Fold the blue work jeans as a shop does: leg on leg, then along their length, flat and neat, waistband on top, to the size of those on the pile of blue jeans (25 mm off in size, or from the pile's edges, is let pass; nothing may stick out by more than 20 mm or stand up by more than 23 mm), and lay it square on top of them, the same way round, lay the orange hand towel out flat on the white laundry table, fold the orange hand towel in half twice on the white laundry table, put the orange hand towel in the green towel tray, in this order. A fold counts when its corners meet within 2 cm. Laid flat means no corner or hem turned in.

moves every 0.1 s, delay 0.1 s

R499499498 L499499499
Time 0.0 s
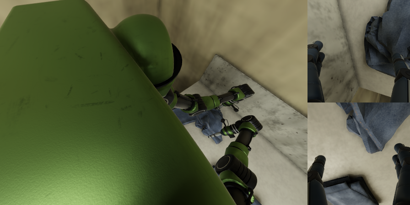C563 R619700283500600499596500529126t500425646i512574647m488574647e574620232 L646690338546588512416547475126t500575645i512426647m488426647e551627309 E573564

E492499
E471495
E440490
E407484
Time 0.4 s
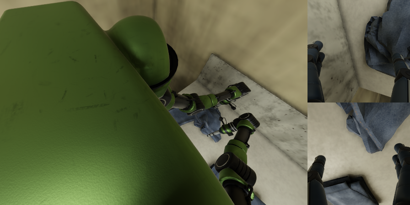C563 R616700290500600499594500534126t500425646i512574647m488574647e574620236 L640690346545588515417547470126t500575645i512426647m488426647e547627312 E569563

E378480
E357476
E347474
E348474
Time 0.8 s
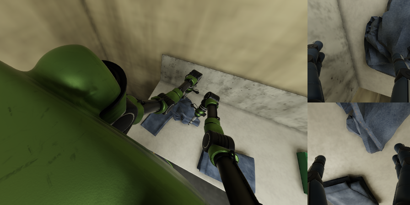C558 R574702340501600500565500576126t500425646i512574647m488574647e564621273 L567691401532588535443547433126t500575645i512426647m488426647e503628325 E540558

E361477
E384481
E415486
E450492
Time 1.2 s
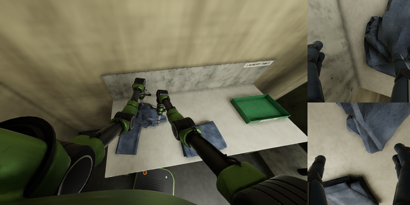C552 R503703364501600500513500599126t500425646i512574647m488574647e531623302 L464693411508588547488547413126t500575645i512426647m488426647e451630313 E507553

hold
hold
hold
hold
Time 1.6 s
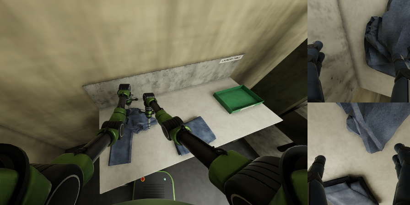C551 R487704363501600500501500600126t500425646i512574647m488574647e522623305 L442693406502588547499547412126t500575645i512426647m488426647e442630306 E500552

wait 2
E497499
E480496
E451492
E416486
E387481
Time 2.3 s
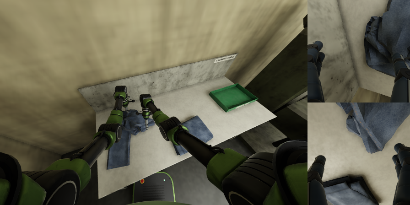C551 R478704362501600500494500600126t500425646i512574647m488574647e517624307 L430694401498588547505547412126t500575645i512426647m488426647e436631302 E496551

E369478
E367478
E380480
E409485
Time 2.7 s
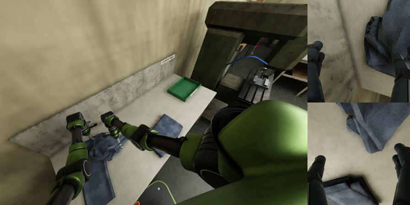C546 R416706336501600500446500584126t500425646i512574647m488574647e477625306 L356695347476588541547547426126t500575645i512426647m488426647e409632263 E467546

E445491
hold
hold
hold
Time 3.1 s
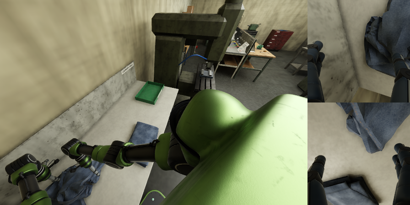C543 R387707306500600501423500564126t500425646i512574647m488574647e454626296 L326696298464588531568547444126t500575645i512426647m488426647e403634235 E449543

hold
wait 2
E503500
E518503
E544509
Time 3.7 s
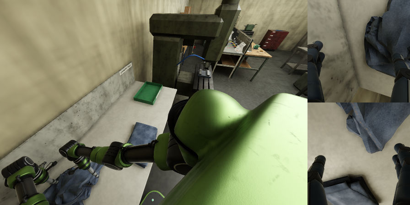C543 R387707305500600501423500564126t500425646i512574647m488574647e454626296 L326696297464588531568547444126t500575645i512426647m488426647e403634234 E449543

E578516
E610522
E635527
E649530
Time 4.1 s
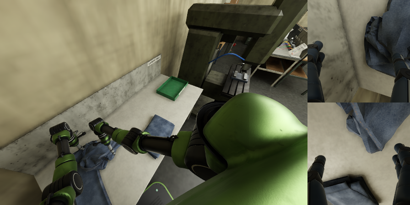C546 R418705337501600500448500585126t500425646i512574647m488574647e478625307 L358695349476588541546547425126t500575645i512426647m488426647e410632265 E468547

E653530
E645529
E625525
E596519
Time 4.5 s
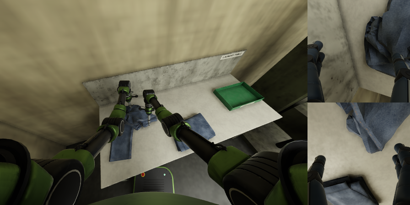C554 R497703364501600500508500600126t500425646i512574647m488574647e527623304 L455693410505588547492547412126t500575645i512426647m488426647e447630311 E504554

E561512
hold
hold
hold
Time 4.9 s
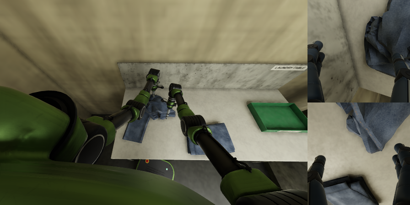C557 R532702360501600500535500594126t500425646i512574647m488574647e545622294 L504692415518588544469547417126t500575645i512426647m488426647e470629322 E520557

hold
hold
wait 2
B501497507
B504491522
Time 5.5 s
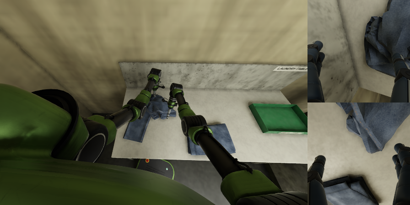C557 R533702360501600500535500594126t500425646i512574647m488574647e546622293 L505692415518588544469547418126t500575645i512426647m488426647e471629322 E520557

B507483540
R501499498 B510477554
B512474563
B513473566
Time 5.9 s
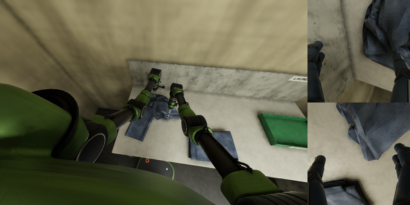C557 R533702360501600500535500594126t500425646i512574647m488574647e547622292 L506692415518588544469547418126t500575645i512426647m488426647e472629323 E520557

B512474562
B510478553
B507485539
B503492522
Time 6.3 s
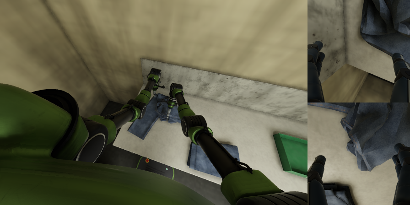C557 R532702360500600500535500594126t500425646i512574647m488574647e545622293 L505692415518588544469547418126t500575645i512426647m488426647e470629322 E520557

hold
hold
hold
hold
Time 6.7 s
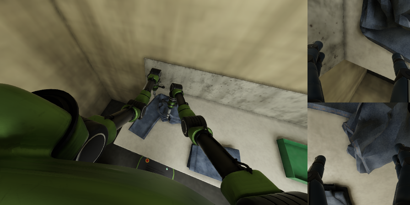C557 R533702360501600500535500594126t500425646i512574647m488574647e546622293 L506691415518588544469547418126t500575645i512426647m488426647e471629322 E520557

R502499499
hold
hold
L500498498
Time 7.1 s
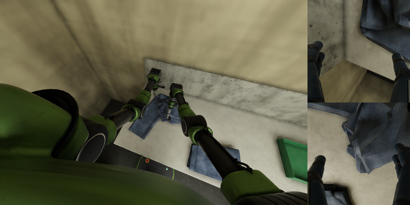C557 R533702360501600500535500594126t500425646i512574647m488574647e545622293 L505692415518588544469547418126t500575645i512426647m488426647e471629322 E520557

hold
hold
hold
hold
R501499498
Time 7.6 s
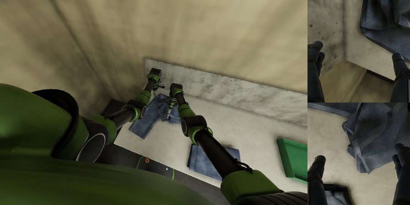C557 R533702360501600500535500594126t500425646i512574647m488574647e546622293 L505692415518588544469547418126t500575645i512426647m488426647e471629322 E520557

R505499499501502499500 L498499499501498500500
R509499500501504499500 L495498500501495499500
R515499502502508498500 L492498501502492499500
R520499504503511497500 L489498502502489498500
R527499505504514496500 L485498504503485498500
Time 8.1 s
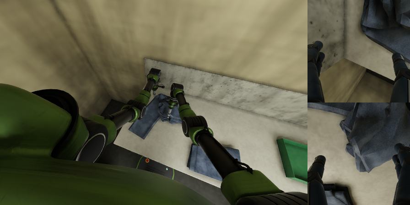C557 R535702360502600500539499592126t500425646i512574647m488574647e547622293 L504691416517588545473548417126t500575645i512426647m488426647e470629322 E520557

R533498505504517496500 L482497505503482497500
R537498504504519496500 L480497505503480497500
R538498503504520496500 L480497504503479497500
R538498502504520496500 L479497502503479497500
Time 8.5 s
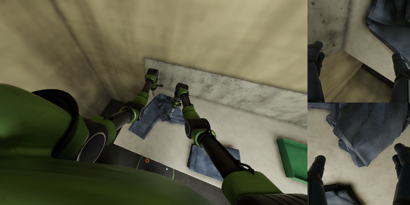C557 R545702363507600504554493584126t500425646i512574647m488574647e551625291 L498691418510586550490551415126t500575645i512426647m488426647e468631320 E520557

R538498501503520496500 L479497501502479496500
R538498501503521496500 L478496501502479496500
R538498500503521496500 L478497500502479496500
R537498498503521496500 L479498499502479496500
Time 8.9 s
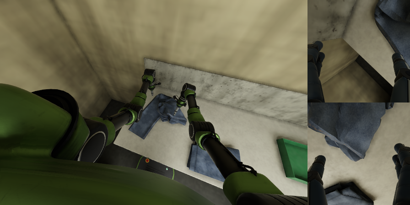C557 R557702364512599505571488569126t500425646i512574647m488574647e556628288 L491690419501584554512553416126t500575645i512426647m488426647e465633319 E520557

R537497496503520496500 L479498499501479496500
R535495495503520497500 L479497498501479495500
R535495493503521497500 L479497497501479495500
R535495492503521498500 L479498495500479495500
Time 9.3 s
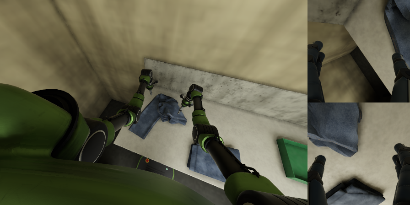C557 R569701364517598505585483550126t500425646i512574647m488574647e561630284 L484690419492584554534554423126t500575645i512426647m488426647e462635317 E520557

R535495490503521498500 L479497494500479495500
R535495488502521498500 L480497493500480495500
R534495488502521498500 L481497492500480495500
R533495488502521498500 L482498492500480495500
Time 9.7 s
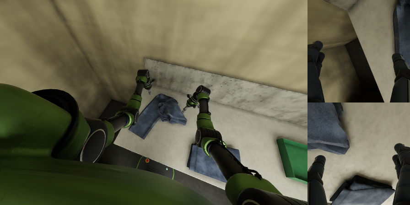C557 R581699361521598503594479528126t500425646i512574647m488574647e565633280 L476689418484584552554551433126t500575645i512426647m488426647e459637315 E520557

R533495488502521499500 L482498492499479494500
R533495488502521499500 L482498491499479494500
R532495486502521500500 L482498490499479494500
R531494486502521500500 L483498488498480494500
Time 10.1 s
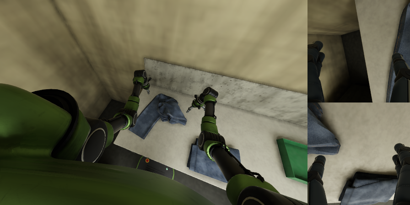C557 R591698358522597500597478505126t500425646i512574647m488574647e569636275 L470689415478586546571546448126t500575645i512426647m488426647e457639313 E520557

R529493485502521500500 L484498488498480493500
R528492484502521500500 L485498488498480493500
R527492483503521501500 L486498487498480493500
R526492482503521501500 L487498488498480493500
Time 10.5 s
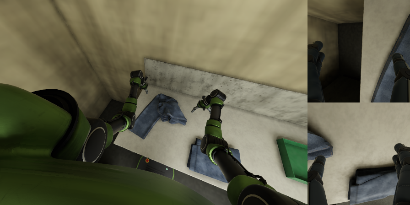C557 R601696353522598496596478481126t500425646i512574647m488574647e572638271 L464689411475589539585540465126t500575645i512426647m488426647e454640310 E520557

R524493481502521501500 L488498487497480493500
R523493482502521502500 L489498487497480493500
R522492482502521502500 L491498486497481492500
R522493481503521502500 L491498486497481492500
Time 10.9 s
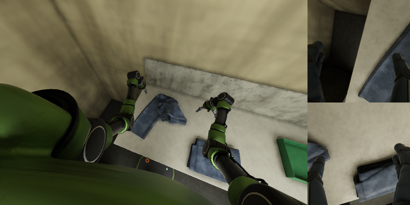C557 R610694348519598494589480458126t500425646i512574647m488574647e574640266 L461688407474592530593532484126t500575645i512426647m488426647e452642308 E520557

R522493481503521502500 L492498485497481491500
R521492480503521503500 L493497485496481491500
R520491480503521503500 L493496485496481491500
R520490480503520504500 L494496485496481491500
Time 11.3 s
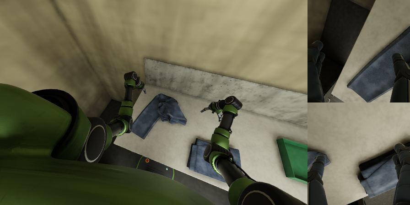C557 R617692342515599493577484438126t500425646i512574647m488574647e575642261 L458688402478595521597522504126t500575645i512426647m488426647e450644305 E520557

R519491480503520504500 L495496485496481491500
R519491480503520504500 L496496485496481491500
R518490480503521504500 L496495486496481490500
R516490479504520504500 L498495486495482490500
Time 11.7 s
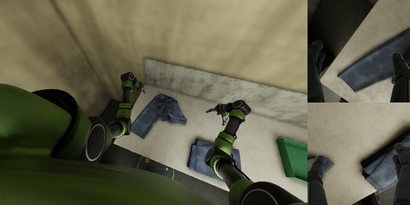C557 R623689335509599494561490421126t500425646i512574647m488574647e576644256 L456687397484598512596513524126t500575645i512426647m488426647e448645302 E520557

R514489479504520504500 L498495486495482490500
R512490482504518504500 L499495487495484491500
R510491485503516504500 L499495488496486492500
R508493488502512503500 L500496491497490493500
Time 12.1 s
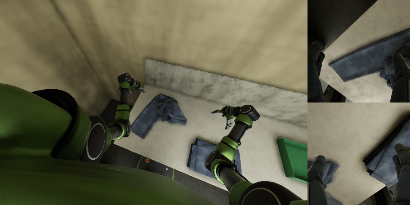C557 R628686329503600497542496409126t500425646i512574647m488574647e576646251 L456686393493600505590504543126t500575645i512426647m488426647e447646299 E520557

R506494491502509502500 L500497493498492495500
R504496494
hold
L500499498
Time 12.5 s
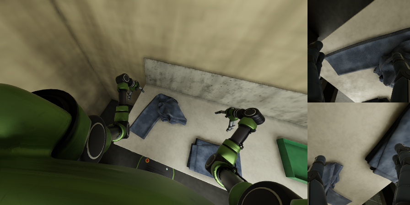C557 R630684326500600499531500405126t500425646i512574647m488574647e576647249 L457685390499600501586500552126t500575645i512426647m488426647e446647298 E520557

hold
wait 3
R499499498 L499498498
hold
hold
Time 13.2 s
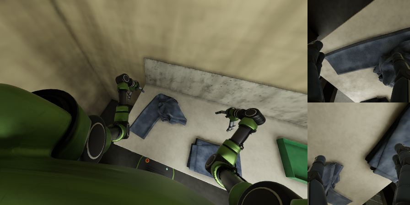C557 R631684326500600500530500405126t500425646i512574647m488574647e576647249 L457685390499600501585500552126t500575645i512426647m488426647e446647297 E520557

R500499498
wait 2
E491502
E468509
E441517
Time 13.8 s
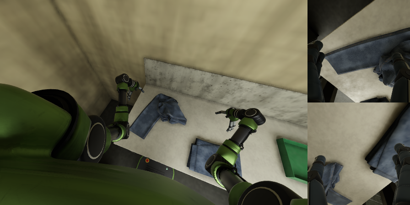C557 R630683327500600499531500405126t500425646i512574647m488574647e576647249 L456685390499600501585500553126t500575645i512426647m488426647e446647297 E520557

E424522
E430520
E454513
hold
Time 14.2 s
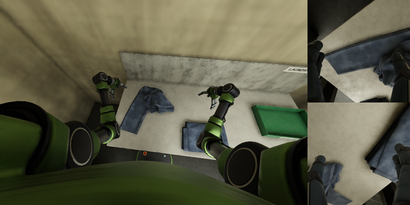C561 R601682360500600499555500416126t500425646i512574647m488574647e569645271 L416683375499600501568500573126t500575645i512426647m488426647e431646283 E505562

hold
hold
hold
hold
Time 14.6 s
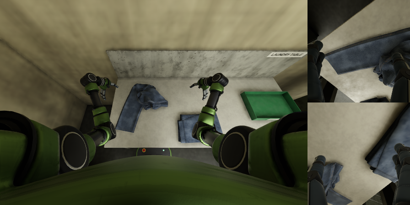C563 R590682369500600499561500421126t500425646i512574647m488574647e566645277 L405683369499600501562500578126t500575645i512426647m488426647e427645278 E500563

hold
R494502499t500506500i500494500m500494500
R488504499t500512500i500488500m500488500
R479508499500501500500i500489500m500489500
R472511500t500502500i500499500m500499500
R463516501t500511502i500492501m500492501
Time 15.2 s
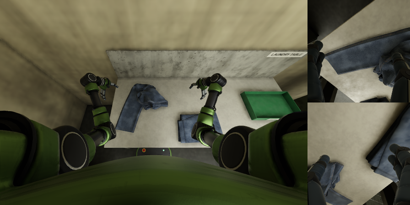C563 R587683369500600499561499421111t500435646i512563647m488563647e564646276 L405683369499600501562500578126t500575645i512426647m488426647e427645278 E500563

R456519501500501500500t500502500i500499500m500499500
R452522501t500512501i500490501m500490501
R450522501501502501500t500498498i500501499m500501499
R450523500t500504500i500496500m500496500
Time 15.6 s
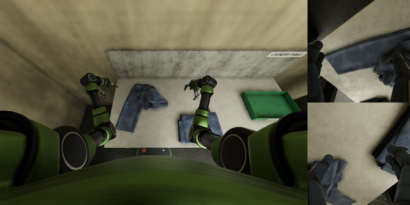C563 R574689370500600499560499420101t500441647i512559648m488559648e560647273 L405683369499600501562500578126t500575645i512426647m488426647e427645278 E500563

R449522499501502501500t500495499i500503499m500503499
R449522498
R450522498500501500500
R450523500500501500500
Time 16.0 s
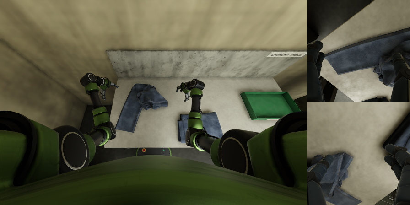C563 R558697370499600499559500419101t500441646i512559647m488559647e555649270 L405683369499600501562500578126t500575645i512426647m488426647e427645278 E500563

R451525501500502500500
R454529502
R458534501
R465539500
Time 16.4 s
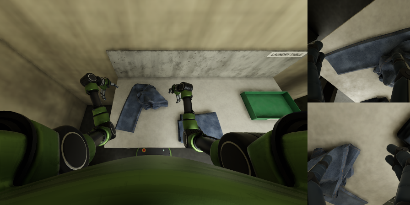C563 R542705371500600499557499418104t500439646i512560647m488560647e551649269 L405683369499600501562500578126t500575645i512426647m488426647e427645278 E500563

R471543499 L501499499
R478541499
R484537499
R488530499
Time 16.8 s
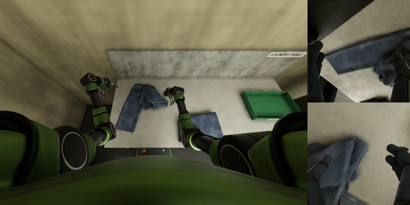C563 R531718371500600499557499418104t500439646i512560647m488560647e549648271 L405683369499600501562500578126t500575645i512426647m488426647e427645278 E500563

R492523499
R495514499
hold
hold
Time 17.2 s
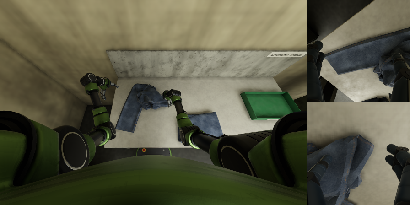C563 R528727371500600499557499418104t500439646i512560647m488560647e548647274 L405683369499600501562500578126t500575645i512426647m488426647e427645278 E500563

hold
hold
R500501499
R500503499
R500505500
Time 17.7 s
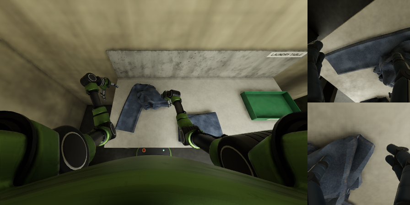C563 R528728371500600499557500418104t500439646i512560647m488560647e548647274 L405683369499600501562500578126t500575645i512426647m488426647e427645278 E500563

R500506500
R501506500
R500507499
R500507498
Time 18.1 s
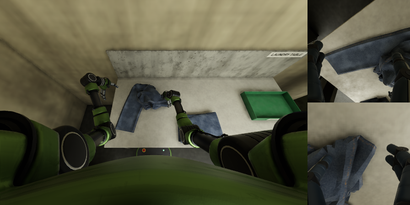C563 R527730371500600499557500418104t500439646i512560647m488560647e548647275 L405683369499600501562500578126t500575645i512426647m488426647e427645278 E500563

R500507499501500500500
R500507499
R500507499
R500507499
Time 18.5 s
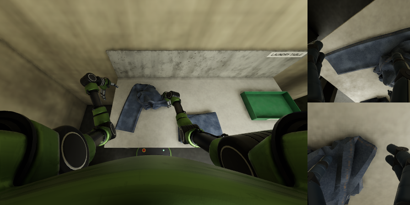C563 R527733371500600500557500418104t500439646i512560647m488560647e547647275 L405683369499600501562500578126t500575645i512426647m488426647e427645278 E500563

R501507499
R501506499
R501506499
R501507499
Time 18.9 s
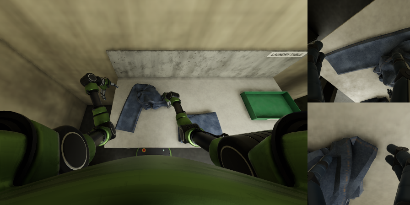C563 R527735371499600500557500418104t500439646i512560647m488560647e547647276 L405683369499600501562500578126t500575645i512426647m488426647e427645278 E500563

R501507499
R501508499
R501508498
R501508498
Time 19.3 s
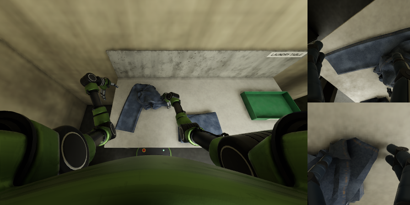C563 R527737372499600500557501418105t500438646i512560647m488560647e547646278 L405683369499600501562500578126t500575645i512426647m488426647e427645278 E500563

R501499499500500500500
hold
Rt500501500
hold
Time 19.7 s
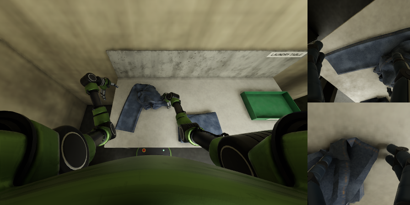C563 R527737372499600501557501418105t500438645i512560647m488560647e547646278 L405683369499600501562500578126t500575645i512426647m488426647e427645279 E500563

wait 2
R500500498
hold
R500501498t500503500i500499500m500499500
Rt500506500i500496500m500496500
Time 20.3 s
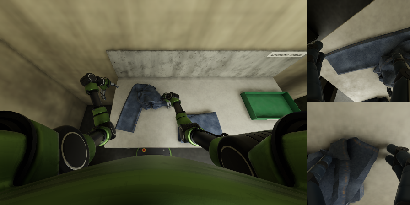C563 R527737372499600501557501418104t500439645i512560647m488560647e547646278 L405683369499600501562500578126t500575645i512426647m488426647e427645278 E500563

hold
Rt500506501i500496500m500496500
Rt500506501i500495500m500495500
Rt500502501i500500499m500500499
Rt500508501i500495501m500495501
Rt500501500i500499500m500499500
Rt500508501i500493501m500493501
R501501499t500499500i500501500m500501500
Rt500507500i500496500m500496500
Rt500504499i500496499m500496499
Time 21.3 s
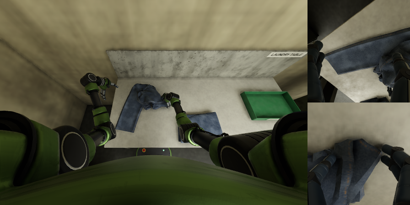C563 R527737371499600501557501418088t500446646i512551647m488551647e547646277 L405683369499600501562500578126t500575645i512426647m488426647e427645278 E500563

Rt500510500i500496500m500496500
Rt500505500i500496500m500496500
Rt500506500i500495500m500495500
Ri500497500m500497500
R501501498t500516499i500489499m500489499
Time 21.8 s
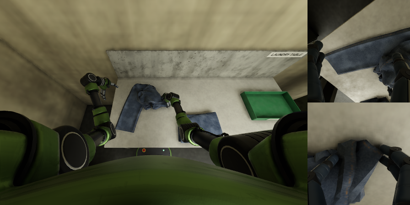C563 R527737372499600501557501418077t500452645i512546647m488546647e547646278 L405683369499600501562500578126t500575645i512426647m488426647e427645278 E500563

Rt500525497i500482498m500482498
Ri500484498
R501502499i500488499m500488499
R501501499t500506500i500493500m500492500
